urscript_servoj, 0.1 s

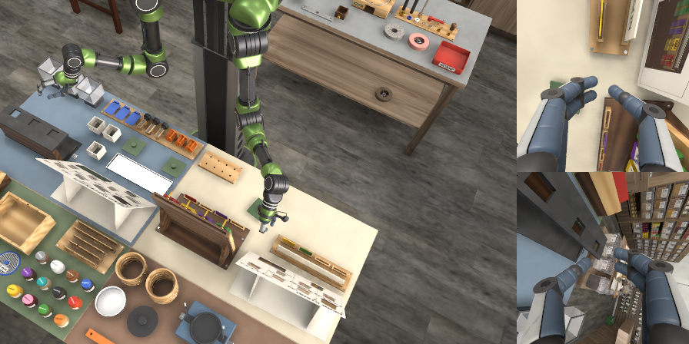R joints 40 -6 126 0 -100 0, 443 -526 1058, 66 -55 -50, 38 -32 86, 32, tips 0 -25 145, 12 23 146, -12 24 147. L joints 47 5 97 27 -70 128, 436 548 910, 2 11 -99, 100 0 2, 15, tips 0 17 145, 12 -16 147, -12 -16 147. Torso joints 726. Base. Camera 1132 732 2602, -46 -17 -87, -48 88 8
servoj([0.7047, -0.0976, 2.1981, 0.0065, -1.7527, -0.0060]) # right
rq_move(191) # right
set_thumb([0.000, -0.025, 0.145]) # right
set_index([0.012, 0.023, 0.146]) # right
set_middle([-0.012, 0.024, 0.147]) # right
servoj([0.8230, 0.0823, 1.6961, 0.4686, -1.2153, 2.2423]) # left
rq_move(224) # left
set_thumb([0.000, 0.017, 0.145]) # left
set_index([0.012, -0.016, 0.147]) # left
set_middle([-0.012, -0.016, 0.147]) # left
set_torso([0.726])
set_base([0.000, 0.000, 0.0000])

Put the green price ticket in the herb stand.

servoj([0.7040, -0.0978, 2.1982, 0.0056, -1.7526, -0.0050]) # right
set_thumb([0.000, -0.025, 0.146]) # right
servoj([0.9409, 0.1973, 1.5519, 0.5416, -1.1964, 2.0768]) # left
rq_move(225) # left
set_index([0.012, -0.015, 0.147]) # left
set_base([0.000, 0.000, -0.0001])
